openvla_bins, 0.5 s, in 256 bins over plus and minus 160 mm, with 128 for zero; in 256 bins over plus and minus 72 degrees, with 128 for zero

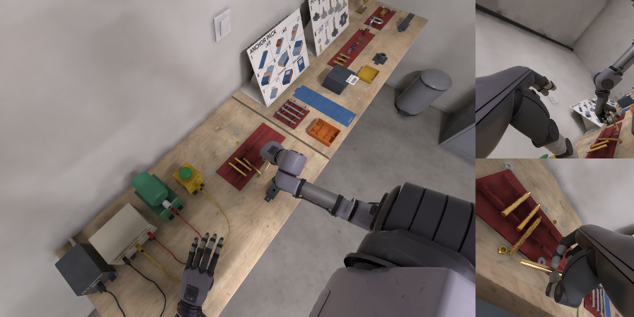R 142 4 904, 25 23 94, -72 -61 34, 0, tips 16 36 108, 22 55 109, 5 45 64, -12 42 58, -28 39 53. L -64 270 620, 28 -57 77, -13 77 62, 96, tips 15 12 123, 26 -105 124, 5 -106 125, -16 -106 122, -40 -102 103. Base. Head -52 63. Camera 1669, 0 -45 -89

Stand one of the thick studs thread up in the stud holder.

133 118 117 135 147 148 0 128 128 128 128 128 128 128 128 128 128 128 128 128 128 128 128 128 128 128 128 128 255 128 128 128 128 128 128 128 128 128 128 128 128 128 128 128 128 128 128 128 128
